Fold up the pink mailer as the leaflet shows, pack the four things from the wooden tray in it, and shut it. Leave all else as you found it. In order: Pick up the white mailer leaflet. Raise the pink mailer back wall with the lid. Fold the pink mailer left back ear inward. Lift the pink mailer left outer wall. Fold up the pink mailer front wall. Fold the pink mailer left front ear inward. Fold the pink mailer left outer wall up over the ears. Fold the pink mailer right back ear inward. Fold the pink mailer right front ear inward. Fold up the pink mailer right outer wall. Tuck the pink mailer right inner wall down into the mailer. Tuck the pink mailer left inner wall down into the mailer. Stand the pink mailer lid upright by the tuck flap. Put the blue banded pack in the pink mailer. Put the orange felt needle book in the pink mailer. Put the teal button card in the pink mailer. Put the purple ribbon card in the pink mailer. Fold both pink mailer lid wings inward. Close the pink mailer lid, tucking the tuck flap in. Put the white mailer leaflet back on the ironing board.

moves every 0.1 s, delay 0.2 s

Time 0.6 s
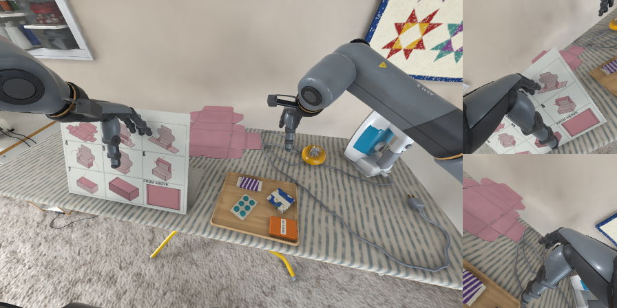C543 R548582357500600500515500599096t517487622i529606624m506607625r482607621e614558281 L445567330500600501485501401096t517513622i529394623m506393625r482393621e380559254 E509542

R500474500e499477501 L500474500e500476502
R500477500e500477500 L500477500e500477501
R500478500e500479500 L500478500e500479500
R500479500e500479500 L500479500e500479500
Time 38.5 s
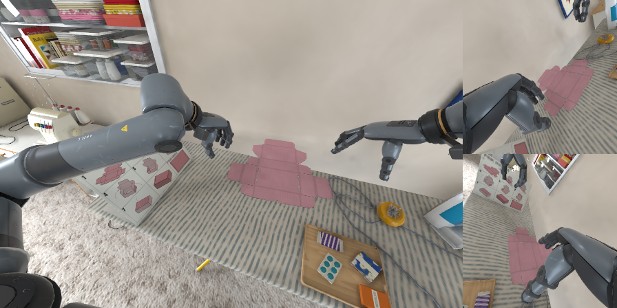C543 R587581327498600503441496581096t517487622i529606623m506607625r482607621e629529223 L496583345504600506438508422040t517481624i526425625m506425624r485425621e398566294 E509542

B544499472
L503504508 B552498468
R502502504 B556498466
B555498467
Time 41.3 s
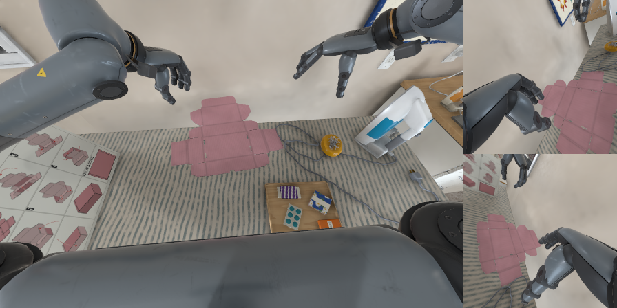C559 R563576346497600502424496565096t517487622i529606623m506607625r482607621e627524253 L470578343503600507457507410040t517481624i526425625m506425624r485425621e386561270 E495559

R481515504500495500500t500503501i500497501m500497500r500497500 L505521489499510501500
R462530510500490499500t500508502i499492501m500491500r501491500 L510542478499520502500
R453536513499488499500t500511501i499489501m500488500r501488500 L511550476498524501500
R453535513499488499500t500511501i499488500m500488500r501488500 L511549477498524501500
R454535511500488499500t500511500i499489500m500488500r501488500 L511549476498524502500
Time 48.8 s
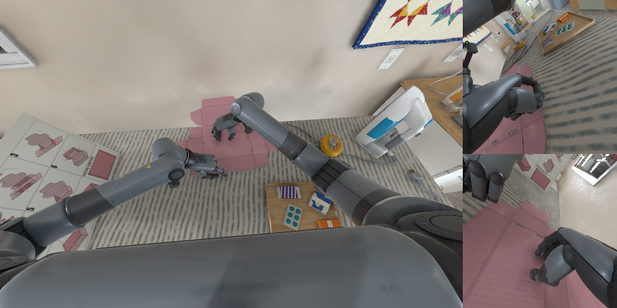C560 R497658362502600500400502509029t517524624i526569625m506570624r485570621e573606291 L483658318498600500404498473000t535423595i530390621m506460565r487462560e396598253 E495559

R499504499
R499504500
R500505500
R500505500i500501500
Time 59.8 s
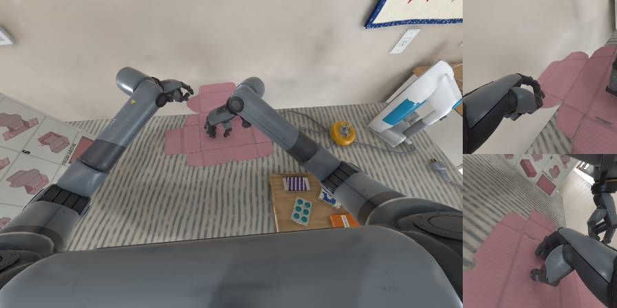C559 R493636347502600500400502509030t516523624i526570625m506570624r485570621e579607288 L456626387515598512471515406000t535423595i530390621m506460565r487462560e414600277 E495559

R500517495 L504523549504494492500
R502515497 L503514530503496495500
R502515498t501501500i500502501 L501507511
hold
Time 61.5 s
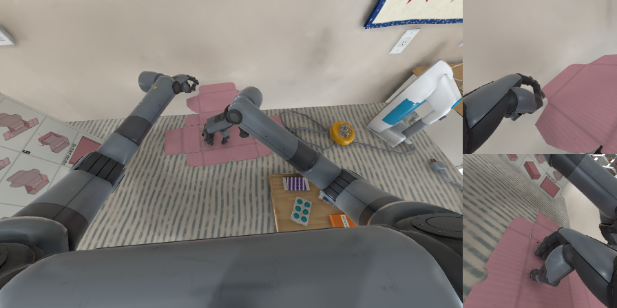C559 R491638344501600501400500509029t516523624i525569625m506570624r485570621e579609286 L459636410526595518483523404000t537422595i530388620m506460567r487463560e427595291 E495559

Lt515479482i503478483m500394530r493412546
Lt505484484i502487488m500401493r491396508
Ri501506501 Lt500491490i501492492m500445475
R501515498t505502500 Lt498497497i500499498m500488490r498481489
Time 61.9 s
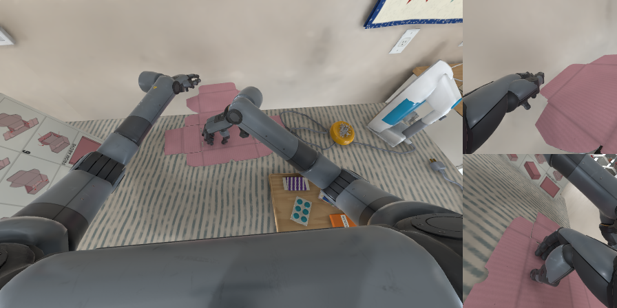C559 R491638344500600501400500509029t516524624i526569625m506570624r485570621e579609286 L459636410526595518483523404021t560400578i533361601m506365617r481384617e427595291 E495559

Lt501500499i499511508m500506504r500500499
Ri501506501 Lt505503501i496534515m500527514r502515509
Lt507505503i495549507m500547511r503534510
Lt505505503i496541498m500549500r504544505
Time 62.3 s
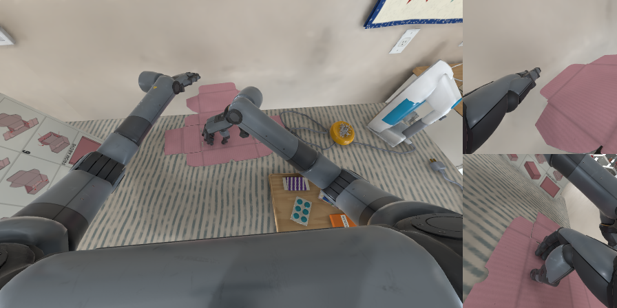C559 R491638344501600501400501509029t516524624i526569624m506570624r485570621e579609286 L459636410526595518483523404014t560398575i531374609m506362613r479367606e427595291 E495559

Ri501507501 Lt504504503i498525492m500535492r504541494
Lt502503502r502522493
Lt502502501
Rt505501500 Lr500503498
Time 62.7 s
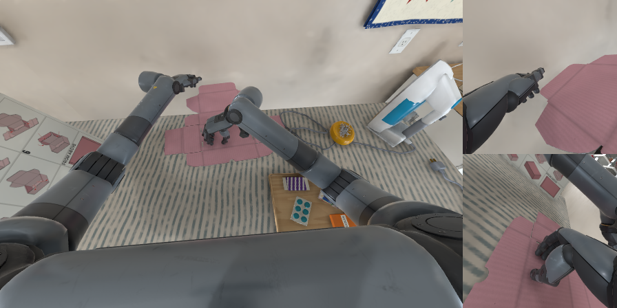C559 R491638344501600501400501509029t516524623i526570624m506570624r485570621e579609286 L458636410526595518483523404000t566404579i527418605m506414612r484418607e427595291 E495559

Rt506501500 L499506502
L499519506r500502499
L499530509499499500500
L499533507
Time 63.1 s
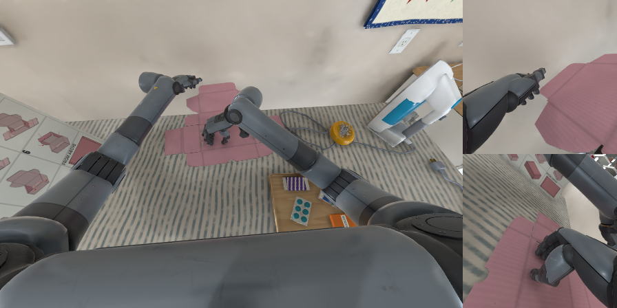C559 R491638344501600501400501509029t517524623i526570624m506570624r485570621e579609286 L458639411526595518482523404000t567405579i527419605m506415611r484421605e429595292 E495559

Rt504500501 L499532502
Ri501506502 L499528498
L500525495
L501520491
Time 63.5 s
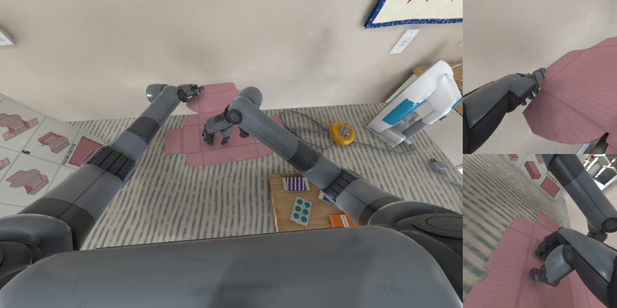C559 R491638344501600501400501509029t518524624i526570624m506570624r485570621e579609286 L458652412526595518483523404000t567405579i527419605m506415611r484421605e434594294 E495559

L502516488498500500500
Rt503500500i501507502 L501516487495500501500
L501516488493500502500
Ri501508502 L501514488492500502500
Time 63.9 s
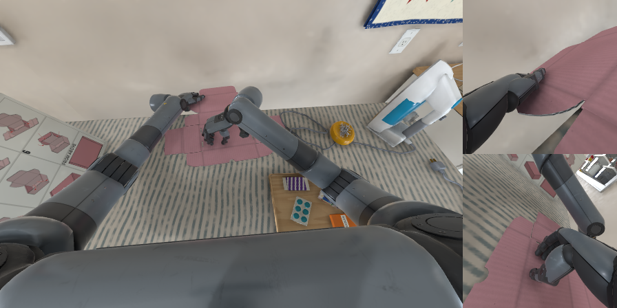C559 R491638344501600501400501509029t518524624i526569625m506570624r485570621e579609286 L459660407526596515483520403000t566404579i527419605m506415611r484421605e434598291 E495559

L501511488491501501500
Rt502500500i501509501 L502507487493501501500t502502501i500501500
L502502487496501501500t503503501
Ri501510501 L503496488i500503500
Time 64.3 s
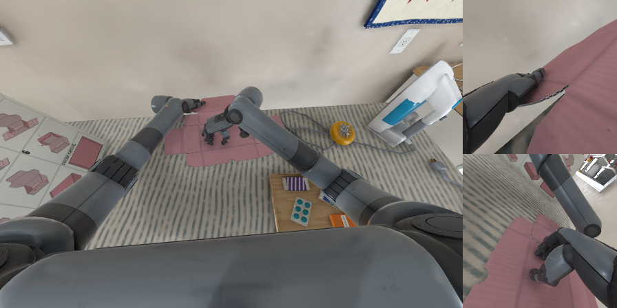C559 R491638343500600500400500508029t518523624i525568625m506570624r485570621e579609285 L459664401524597503484507401000t565403579i527417605m506415611r484421605e434599289 E495559

Rt501501500 L505490490
Rt501502500i501511502m500501501 L506488492504503501500t505503502i500504499
Ri501512502 L505486494506503500500
Rt500503500 L505485495507502500500t504503501i500505499
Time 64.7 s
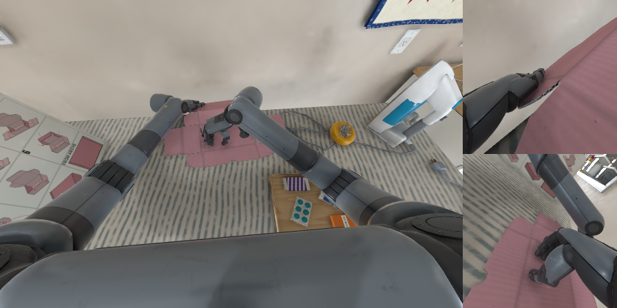C559 R491638343501600500400501508030t518522624i525568624m506569623r485570621e579609286 L459660398524597500485504401000t566405579i527417605m506415611r484421605e431601287 E495559

Ri501513502 L505482495507502500500t503503501
Rt499503500m500502502 L504481497508503499500t503503501i500505498
Ri501513502 L504483499508503499500t502502500
Ri501513502 L503490500t500501500
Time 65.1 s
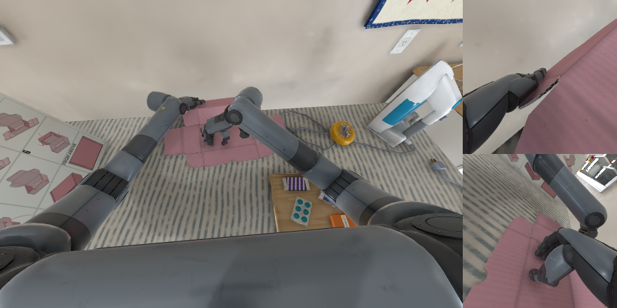C559 R491638343501600500400501508030t518523624i525569624m506570624r485570621e579609286 L460653397525597507485511402000t569407580i527419605m506415611r484421605e427604282 E495559

L503497500t498499499
Rt498502500 Lt498498499
Ri501513502 Lt498498499i500502500
L503495500503501500500
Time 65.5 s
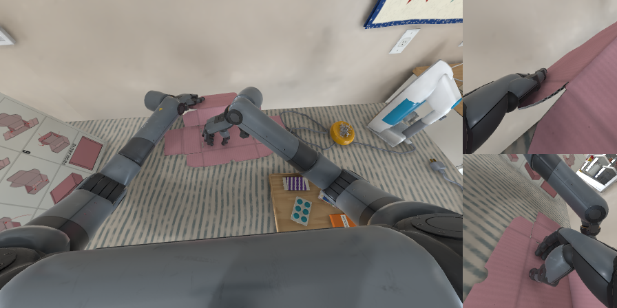C559 R491638343501600500400501509029t518524624i526569625m506570625r485570621e579609286 L460651397525596510484514402000t568407580i527420604m506415611r484421605e426604281 E495559

Rt497502500 L503481497506501499500t499499500
Ri501514501 L504470493509501499500i500502500
L505467488510502499500
L506468483511502498500
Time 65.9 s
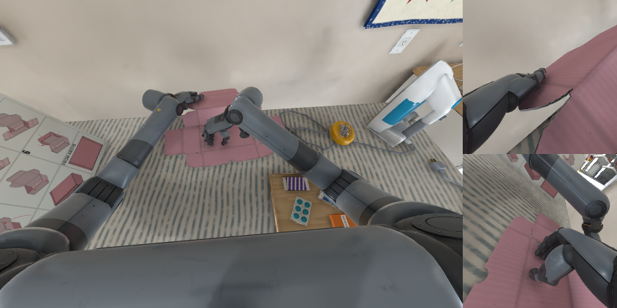C559 R491638343501600500400501509029t518524624i526569625m506571625r485570621e579609286 L460643395526595517485521403000t567405579i527419604m506415611r484421605e423606277 E495559

Rt496501499 L507471480512501498500i500503500
L508475478513501498500
Ri501511501m500499500 L509478475515502498500
Rt498500500 L509481472516501498500
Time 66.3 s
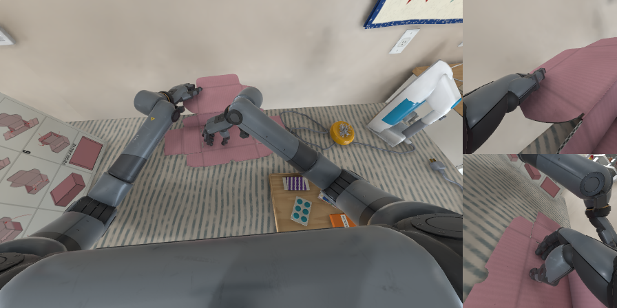C559 R491638343500600500400500509030t516525623i526571625m506570625r485570621e579609286 L463629387529590533486538409000t567405579i527419604m506415611r484421605e420612266 E495559

L509486469515501498500
Ri501511502 L509490468515501498500i500502501
Rt499499500 L509494469513501498500
Ri501510502 L508498471510500498500
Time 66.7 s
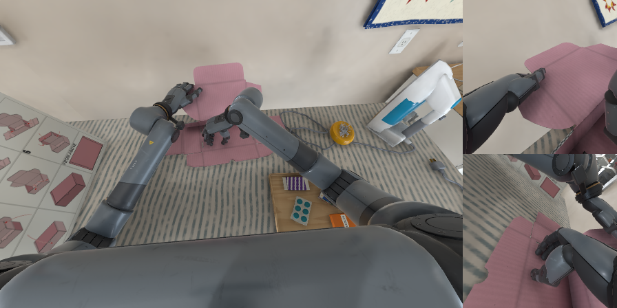C559 R491639344500600500400500509029t516525623i526571624m506570625r485570621e579609286 L467621375532579553487559420000t567405579i527419604m506415611r484421605e423619248 E495559

L506501475506500499500
L505504480
Rt500499501 L503507487
L502508493500501501500
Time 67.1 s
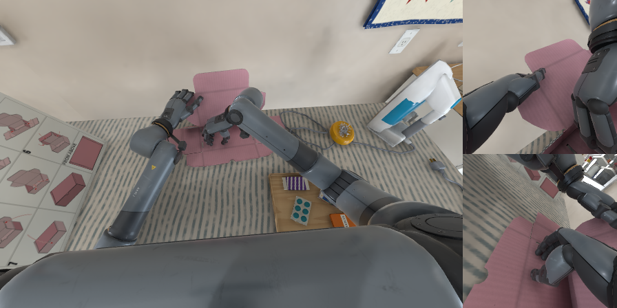C559 R491638344500600500400500509029t516524623i526571625m506570625r485570621e579609286 L469619363533572561488567427000t567405579i527419605m506415611r484421605e427622233 E495559

L501505498
Ri501510501 L500498502498500501500i500503500
Rt501498500 L499488509496500501500
Ri501509501 L497482517495500501500
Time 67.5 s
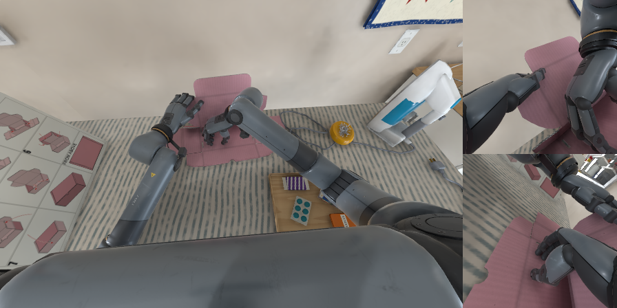C559 R491638344500600500400500509029t516525624i526571625m506570625r485570621e579609286 L470618360533572561488567427000t567405579i527419605m506415611r484421605e427621231 E495559

Rt501497501 L495489527498500501500
Rt501497501 L494498535501500500500
Rm500501500 L493501538503500500500
L492500536i500499499
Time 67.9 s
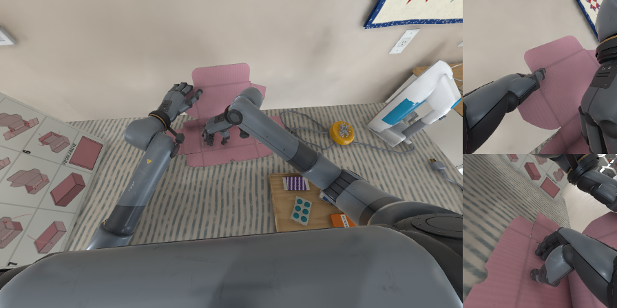C559 R491638344500600500400500509029t516525623i526571625m506570625r485570621e579609286 L468613370533574559488565425000t567405579i527421605m506415611r484421605e424620243 E495559

L491492530
Rt502496501i501508502 L488484522499500500500i500498500
L484478511
L480479500499501501500
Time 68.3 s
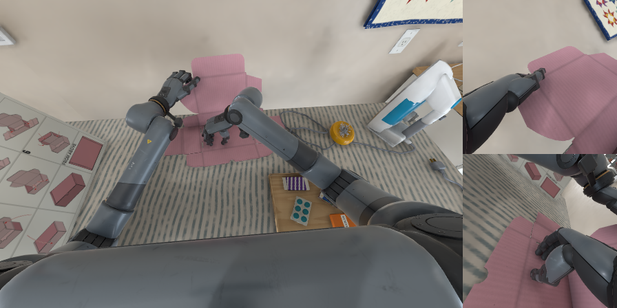C559 R491638343500600500400500508029t516524624i526571625m506570625r485570621e579609286 L465609382533573560487566426000t567405579i527420604m506415611r484421605e421616254 E495559

L478490492496505505500
R502512501 L476502488493509508500
R504502502 L475507487491510509500
R509494505 L476507487491510509500
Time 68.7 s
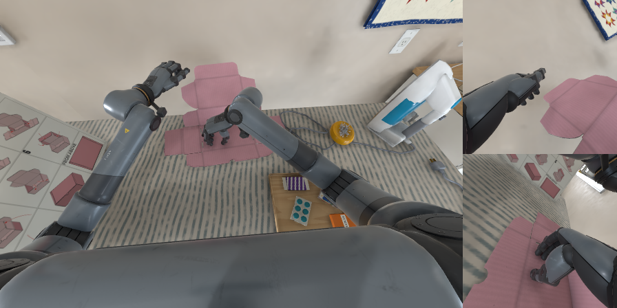C559 R491638344500600500400500508030t517524624i526570625m506570625r485570621e579609286 L455604378532579553478561424000t567405579i527419605m506415611r484421605e405607255 E495559

R518494508t500500499 L476506486491510509500
R527496508t499502499i500495499 L477505484491510509500
R531499508i499492498 L478505483491509509500
R530500508 L477505483491509510500
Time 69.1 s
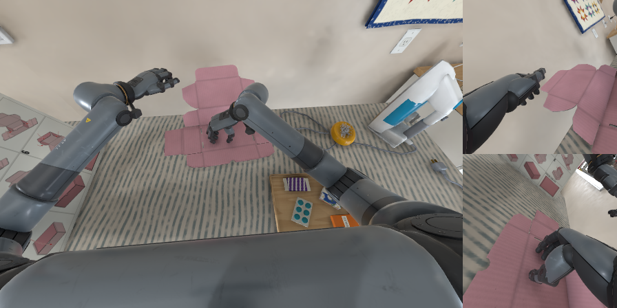C560 R499636345502600500400502509035t518522624i526577626m506570625r485570621e584607285 L445607371527589538458546421000t567405579i527419605m506415611r484421605e389588252 E495559

R524504507 L476506485491510510500
R517508505t500501500i500499500e506502495 L479506487492509508500
R508513502 L489503492495505504500
R502514501
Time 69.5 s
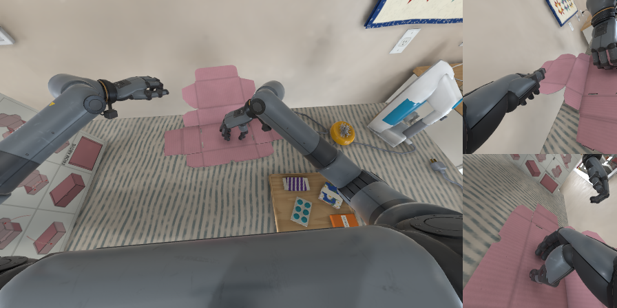C559 R509638348502600500400502509031t517523623i526570625m506570625r485570621e589607283 L435609363518596523442529424000t567405579i527419605m506415611r484421605e383576250 E495559

R502513500500500499500
hold
hold
hold
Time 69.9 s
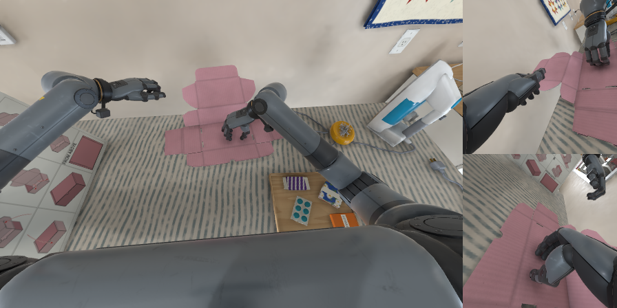C559 R510638349501600501400501509030t517523623i526570624m506570625r485570621e589607283 L434609363517596522441528424000t567405579i527419605m506415611r484421605e382575252 E495559

Li500499501
Lt499498499i501489506m500495503r500498501
Lt496496497i503466507m500475508r499486507
Lt496495497i505449496m500450502r497465509
Lt493494497i504459490m500446490r495449498
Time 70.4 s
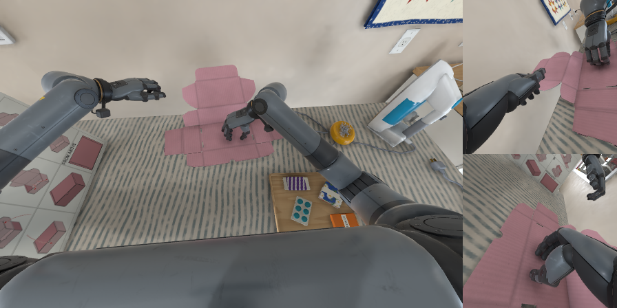C559 R510638349501600500400501509030t517523623i526570624m506570625r485570621e589607283 L434609363517596522441528424000t566404579i528411610m506411614r484420607e382575252 E495559

Rt500502501 Li503475486m500464485r496454485
Ri500501501 Lt495497498i501489491m500483487r498477487
Lt500499499i500497497m500496496r499493494
Lt499502503i499505505m500513510r500501501
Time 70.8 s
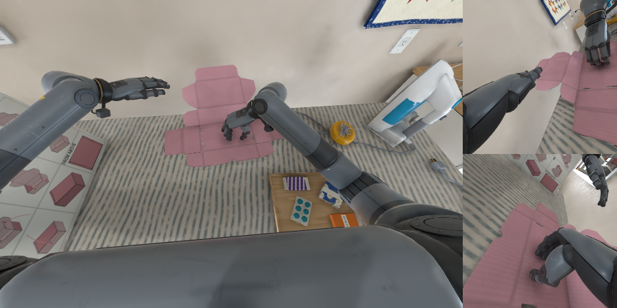C559 R510638349501600500400501509030t517523624i526570624m506570625r485570621e589607284 L434609363517596522441528424025t560398575i533360600m506352607r479363604e382575252 E495559

Lt498509511i498513512m500565521r503532518
Lt491516516i497524518m500602490r508583508
Rt499501499 Lt482520515i498520514m500585452r508596466
Lt480517510i499513508m500541443r504562440
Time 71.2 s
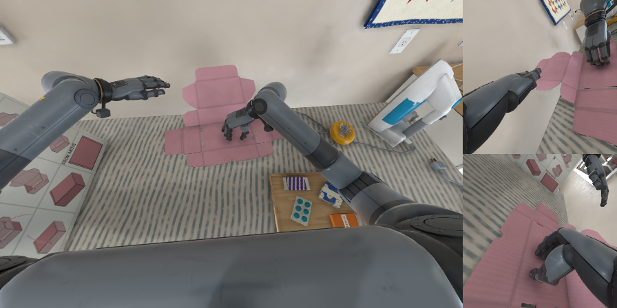C559 R510638349501600501400501509030t517524624i526570625m506570625r485570621e589607284 L434609363517596522441528424005t557403582i532368607m506395625r481382615e382575252 E495559

Lt488510504i499509504m500508468
Lt495505503m500501490
Lt498502501m500500496r500499495
L500502503m500500498
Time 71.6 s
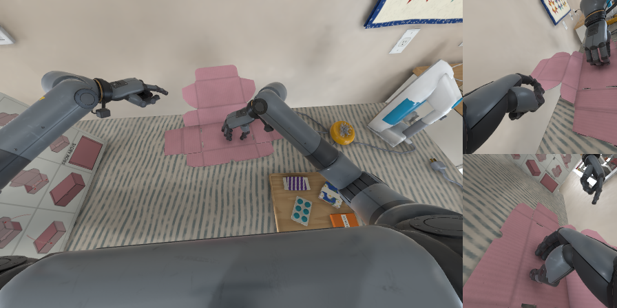C559 R510638349500600500400500509030t517523624i526570625m506570625r485570621e589607283 L434609363517596522441528424000t537421594i530388619m506460567r487463562e382575252 E495559

R502514501 Lt499500501
Re499497496 Lt499500499e500495499
Re498493495 L500502502e501492499
Re498491494 Le502491499
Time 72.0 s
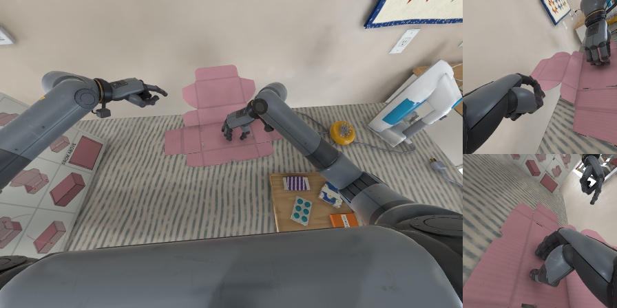C559 R510638349500600500400500509030t517523623i526570625m506570625r485570621e588606283 L434609363517596522441528424000t536423596i530390620m506460565r487462559e383575252 E495559

Re498489494 Le502491499
Re498487494 L500502503e503490499
Re498486494 Le503489499
Re497486494 Le503488499
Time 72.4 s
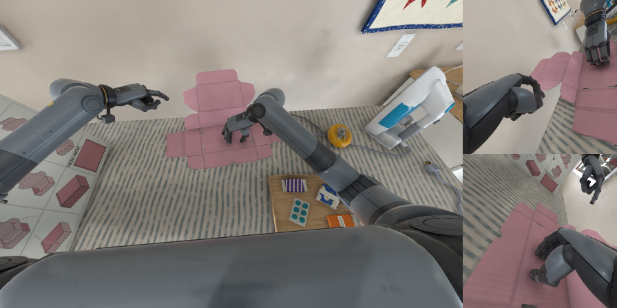C559 R509645349500600500400500509030t517523623i526569625m506570625r485570621e588607282 L434616363517596522441527424000t535423594i530390620m506460564r487462559e383577251 E495559

Ri500502501e497485494 Le503488499
Re497485495 Le504489499
Re496487495 Le503490499
Re496489496 L500501503e503491500
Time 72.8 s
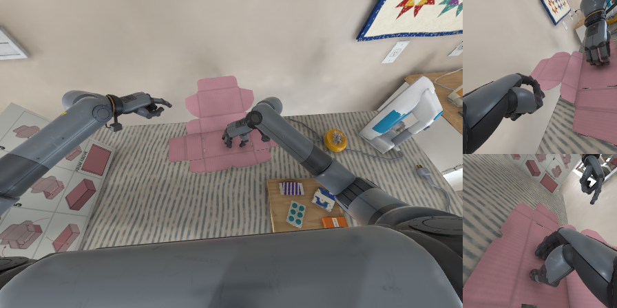C559 R509654350500600500400500509030t517523623i526569625m506570625r485570621e587609280 L434625363517596522441528424000t535423594i530390620m506460564r487462559e385580251 E495559

Ri500503500e497491497 Le502493500
Rt500503500 L500501503
Re499498497 Le501497499
hold
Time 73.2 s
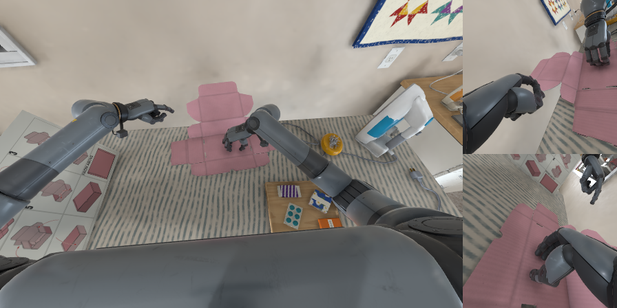C559 R509660350500600500400500509030t517523623i526570624m506570625r485570621e586611280 L434631363517596522441528424000t535423594i530390620m506460564r487462559e386584251 E495559

Rt499502500i500502501m500499500
hold
hold
L501528511499506502500
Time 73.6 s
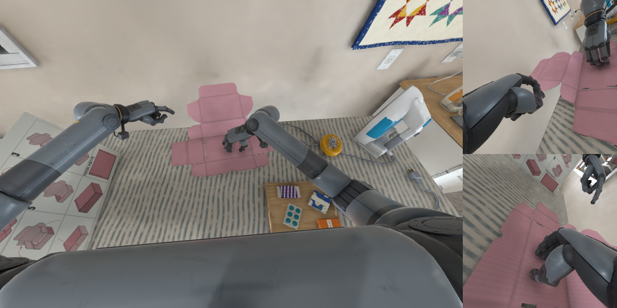C559 R509660350501600500400501509030t517523624i526570624m506570625r485570621e585611280 L434631363517596522441528424000t535423594i530390620m506460564r487462559e386584251 E495559

L503555518497512503500
L506565518498512502500
L508561513499509501500
L516543500500504500500
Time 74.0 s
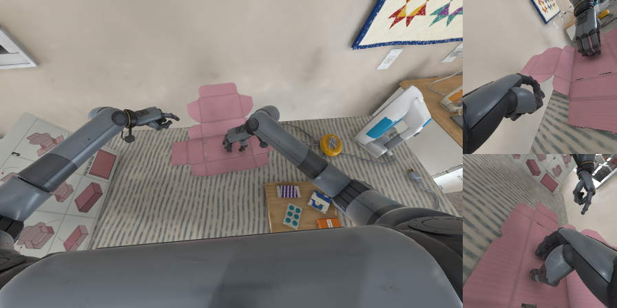C559 R509660349501600500400501509030t517523624i526570624m506570625r485570621e585611280 L435650368517597517431524432000t535423594i530390620m506460564r487462559e393591260 E495559

L524522489
L521510479
L518505473499499500500i500499500
L519504472499498501500i500495499
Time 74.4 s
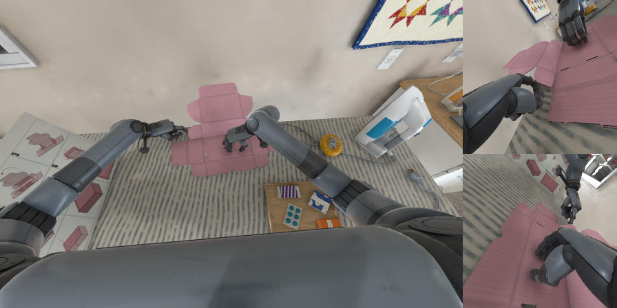C559 R510660350501600500400501509030t517523624i526569624m506570625r485570621e586611280 L442662364518597517429525434000t535423594i529394622m506460564r487462559e397596259 E495559

R504513500t499504500i500504502m500501500 L522502474499498501500
Ri500504502 L525498481499498501500i500496499
R503514500t499504499i500504501 L525494488500497500500i500497499
R501514500 L526491497500496500500i500499499
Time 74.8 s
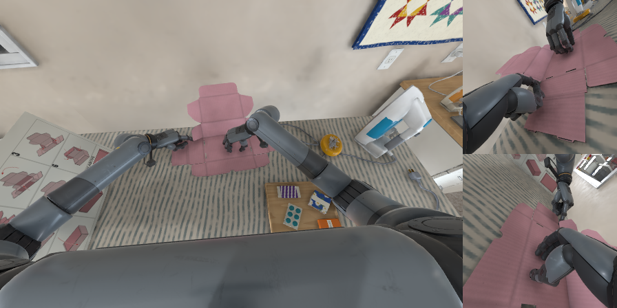C559 R509660349500600500400500509029t517524624i526570625m506570625r485570621e585611280 L450662352517597517432524431000t535423594i530389621m506460564r487462559e394598249 E495559

Rt499502499 L527491506500496500500
L529497512500496500500
L529504515500497500500
Rt500501500 L524510518500497500500
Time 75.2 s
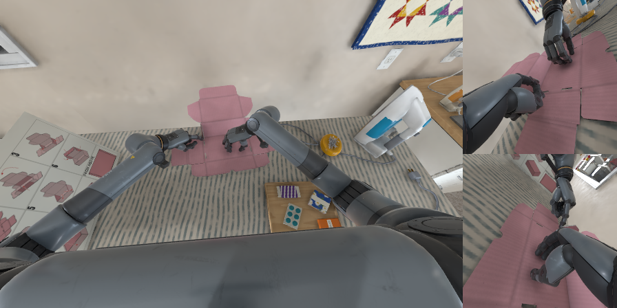C559 R509660350500600500400500509029t516525623i526570625m506570625r485570621e586611280 L462658353516597518436524427000t535423594i530390621m506460564r487462559e401605248 E495559

L519512520500496500500
L511509514
Rt501501500 L501503505
L487496493500503500500
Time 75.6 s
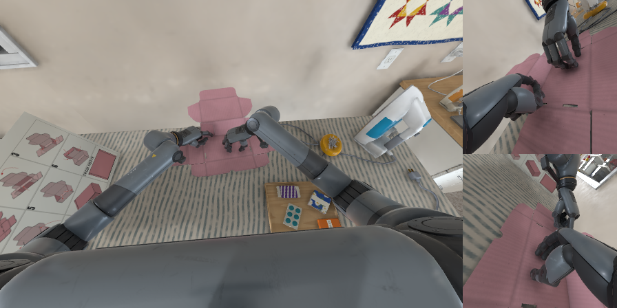C559 R509660349500600500400500509029t516525623i526570625m506570625r485570621e585611279 L471662359515597519440524424000t535423594i530389620m506460564r487462559e410611253 E495559

Rt501500501 L475491483500507500500
L468494483500508500500i500501500
L464500486499509500500
Rt501499500 L465502488499512500500i500501501
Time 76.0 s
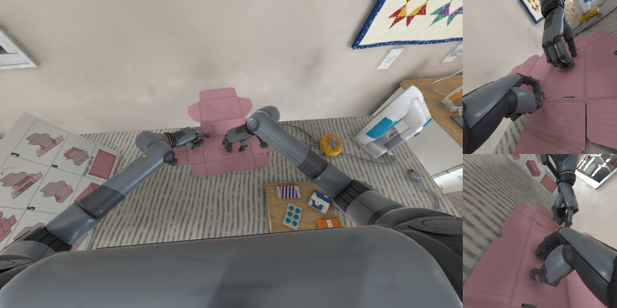C559 R509660350500600500400500508029t516525624i526570625m506570625r485570621e586611280 L462659353516597519434525429000t535423594i530389620m506460564r487462559e400603250 E495559

Rt501499500 L468500489499515500500e477469503
L470499489499516500500
L473498489499517500500i500501500
L477500489499517500500
